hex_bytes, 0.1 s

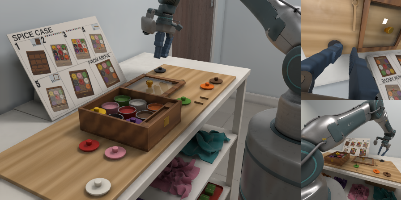R 33 370 1304, -18 97 -19, -68 -26 -69, 24. Base. Camera 1270, 0 41 91, 100 0 0

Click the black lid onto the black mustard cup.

7D77AE859800800800BC7800800800
